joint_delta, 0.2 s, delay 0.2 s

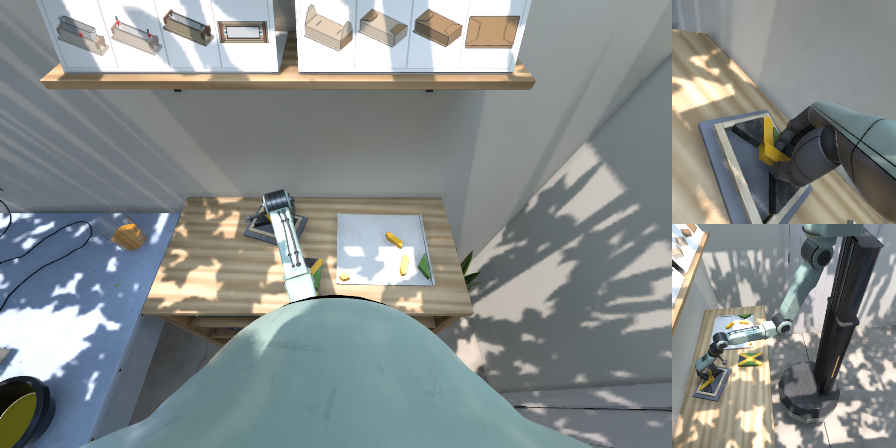R joints -19 21 79 -2 -63 4, 690 217 63, 0 0 -100, 97 26 0, 17, tips 20 37 149, 31 73 150, 8 73 150, -14 50 71. Torso joints 772. Base. Head 0 56. Camera 101 0 891, 56 0 -83, 0 -100 0

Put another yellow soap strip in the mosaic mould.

R509498503501499499485t501508498i500496499m499497498r500500500 B500500500 E501500
